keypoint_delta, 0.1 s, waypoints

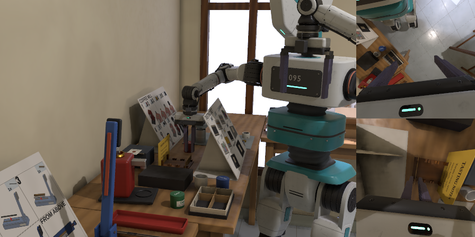R 55 586 1853, 0 100 0, -97 0 25, 18. L 389 225 1307, 0 100 0, 71 0 -70, 128. Base. Camera 1457, 0 23 97, 100 -1 0

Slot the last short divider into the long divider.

R501521498 L500501500 B499500500
